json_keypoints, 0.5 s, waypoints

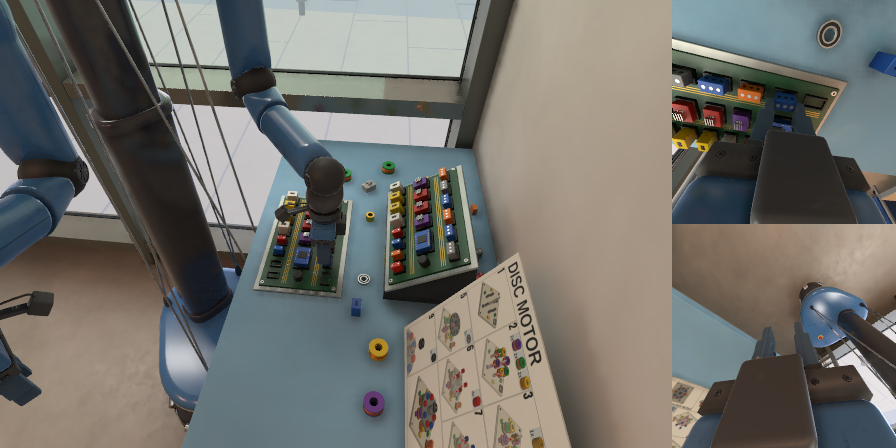R 323 -419 186, 0 0 -100, -100 1 0, 30. L 376 135 49, -2 -2 -100, 65 -76 0, 29. Base. Camera 817 -278 761, -49 50 -72, 72 70 0
{"right": {"points": [323.3, -418.3, 306.1, 348.3, -418.7, 186.1, 298.3, -418.4, 186.1]}, "left": {"points": [378.5, 137.3, 169.1, 391.7, 115.9, 49.3, 360.0, 153.2, 49.1]}, "base": [0.0, 0.0, 0.000]}

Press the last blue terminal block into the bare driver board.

{"right": {"points": [323.5, -418.0, 306.3, 348.3, -418.5, 186.3, 298.3, -418.1, 186.4]}, "left": {"points": [376.9, 137.6, 170.4, 381.8, 127.1, 50.5, 369.4, 143.1, 50.3]}, "base": [-0.1, 0.0, 0.000]}
